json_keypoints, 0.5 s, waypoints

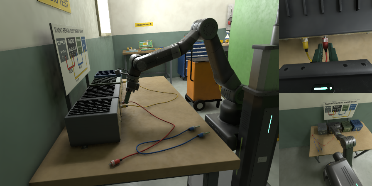R 40 649 61, 0 33 -94, 100 -1 -1, 15. Base. Camera -857 632 414, 94 -6 -33, -9 -99 -6
{"arm": {"points": [40.7, 608.8, 174.1, 22.9, 648.9, 61.0, 57.6, 648.7, 60.8]}, "base": [0.0, 0.0, 0.000]}

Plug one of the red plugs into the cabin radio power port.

{"arm": {"points": [41.6, 613.8, 171.7, 30.8, 654.8, 59.0, 50.8, 654.8, 58.9]}, "base": [0.5, 0.3, 0.000]}
